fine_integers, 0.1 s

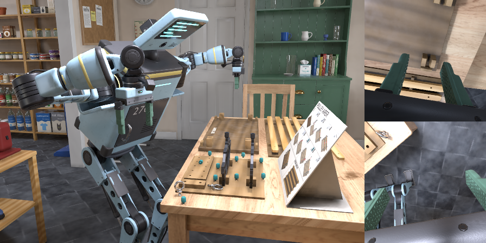R 402 -380 1007, 0 0 -100, 0 -100 0, 110. L 183 728 988, 0 0 -100, -37 93 0, 46. Base. Camera 1092 -1075 1250, -58 78 -23, 81 59 -2
40160,-37967,100685,31407,1,18,11000,18261,72793,98778,-5920,30840,-6,4600,0,0,0

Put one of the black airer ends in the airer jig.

40167,-37979,100675,31413,2,21,11000,21278,67858,98868,-4809,31033,-11,4600,-5,9,3
